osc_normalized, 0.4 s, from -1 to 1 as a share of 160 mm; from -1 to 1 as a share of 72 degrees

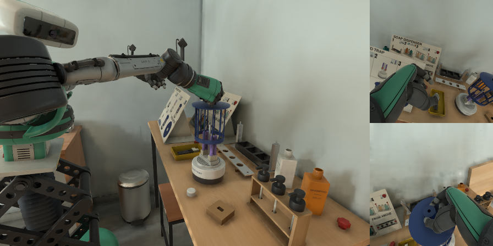R 582 -268 316, 49 57 -66, 75 -66 -1, 15, tips 14 26 124, 15 67 125, 7 45 63, -10 43 56, -22 42 51. L 506 54 325, 21 -74 -64, -96 -27 0, 17, tips 15 -25 124, 16 -69 125, 7 -43 74, -10 -40 66, -22 -39 60. Camera 211 -812 442, 42 85 -31, 90 -44 0

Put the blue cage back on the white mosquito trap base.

[0.002, 0.000, -0.254, 0.000, 0.000, 0.000, 0.99, 0.000, 0.000, 0.000, 0.000, 0.000, 0.000, 0.000, 0.000, 0.000, 0.000, 0.000, 0.000, 0.000, 0.000, 0.000, 0.000, 0.000, 0.000, 0.000, 0.000, 0.000, 0.65, 0.000, 0.000, 0.000, 0.000, 0.000, 0.000, 0.000, 0.000, 0.000, 0.000, 0.000, 0.000, 0.000, 0.000, 0.000]
